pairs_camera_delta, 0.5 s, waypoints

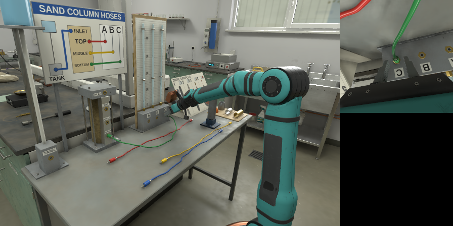R -10 4 1322, -62 40 67, -63 25 -73, 41. Base. Camera 1371, 4 -93 -36

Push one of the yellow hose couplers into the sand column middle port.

position x=+36 y=+1 z=-116 rotation rx=+0.7 ry=-16.6 rz=-6.5 | base forward=+0 left=+0 turn_left=+0.0
